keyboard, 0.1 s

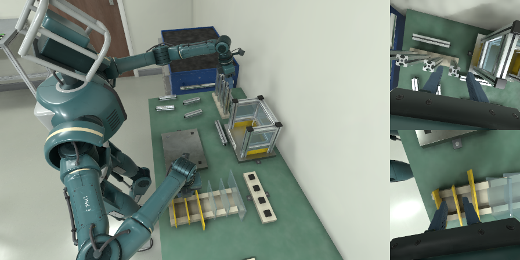R -38 761 392, -3 99 14, 98 0 20, 32. L 172 629 927, 24 97 5, 20 1 -98, 50. Base. Camera 857, 0 73 69, 100 0 0

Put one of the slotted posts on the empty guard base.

L> d1 f5
